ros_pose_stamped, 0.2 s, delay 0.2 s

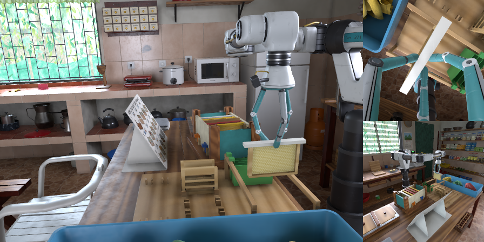R 529 122 241, 0 0 -100, -33 -94 0, 19, tips 0 -16 201, 13 9 200, -13 9 199. Base. Camera 1018 672 496, -36 -90 -26, -92 38 -4
pose: {position: {x: 0.5286, y: 0.1225, z: 0.2413}, orientation: {x: -0.986, y: 0.169, z: -0.002, w: 0.000}}
gripper: {position: 0.0192}
thumb: {thumb_x: 0.0000, thumb_y: -0.0162, thumb_z: 0.2011}
index: {index_x: 0.0134, index_y: 0.0089, index_z: 0.1997}
middle: {middle_x: -0.0128, middle_y: 0.0091, middle_z: 0.1991}
base: {forward: 0.0000, left: 0.0000, turn_left: 0.000}

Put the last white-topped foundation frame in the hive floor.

pose: {position: {x: 0.4968, y: 0.0158, z: 0.2811}, orientation: {x: -0.989, y: 0.150, z: 0.001, w: -0.004}}
gripper: {position: 0.0044}
thumb: {thumb_x: 0.0000, thumb_y: 0.0043, thumb_z: 0.1943}
index: {index_x: 0.0068, index_y: -0.0049, index_z: 0.1954}
middle: {middle_x: -0.0062, middle_y: -0.0048, middle_z: 0.1947}
base: {forward: 0.0000, left: 0.0001, turn_left: 0.000}
